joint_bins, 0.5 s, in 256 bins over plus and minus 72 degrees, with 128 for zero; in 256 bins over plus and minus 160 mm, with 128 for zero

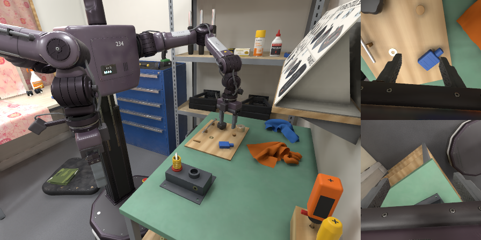R joints 125 54 -129 111 -74 15 -109, 450 -275 220, 0 0 -100, -95 31 0, 110. L joints 105 55 -126 93 -66 7 25, 491 342 112, 0 -1 -100, 98 -19 0, 65. Torso joints 733. Camera 873 -403 534, -61 66 -44, 74 67 -4

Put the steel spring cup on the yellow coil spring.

128 128 128 128 128 128 128 255 121 137 129 101 129 134 95 150 127
